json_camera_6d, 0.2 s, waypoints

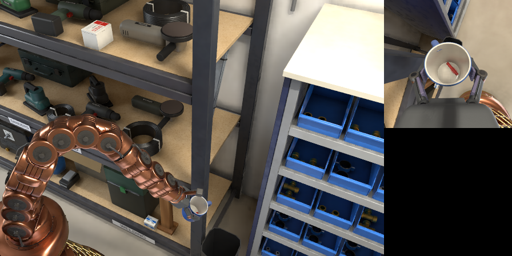R 21 316 1401, 57 51 64, -8 81 -58, 77. Camera 1919, 1 -74 -67
{"arm": {"position": [0.021, 0.316, 1.401], "rotation": [0.815, -0.281, -0.507, -0.079, 0.812, -0.578], "gripper": 0.077}}

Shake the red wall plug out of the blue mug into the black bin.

{"arm": {"position": [0.058, 0.344, 1.423], "rotation": [0.825, -0.242, -0.510, -0.030, 0.884, -0.467], "gripper": 0.068}}
